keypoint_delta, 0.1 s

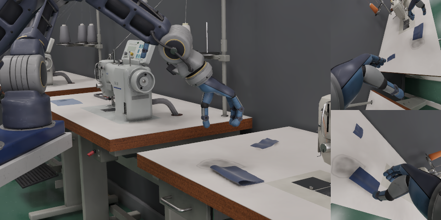R 120 250 1172, 0 100 0, 97 0 25, 50, tips 13 8 105, 18 71 105, 3 71 105, -10 71 102. L -22 113 1517, 0 100 0, -96 0 27, 81, tips 13 10 103, 18 -89 104, 3 -89 105, -11 -90 102. Camera 1149, -1 18 98, 100 3 0

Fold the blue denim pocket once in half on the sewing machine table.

done
